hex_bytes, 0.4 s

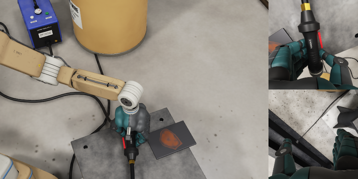R -108 1227 75, 0 100 0, 38 0 93, 156, tips 0 -96 181, 43 93 184, 14 93 184, -14 93 184, -43 93 184. L -3 1313 729, 0 100 -1, -100 0 7, 34, tips 0 31 179, 43 -28 183, 14 -28 183, -14 -28 183, -43 -28 183. Camera 1923, 1 81 58, 100 -1 0

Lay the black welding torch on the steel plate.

800800800800800800000800800800800800800800800800800800800800800800800800800800800800E1B800800800800800800800800800800800800800800800
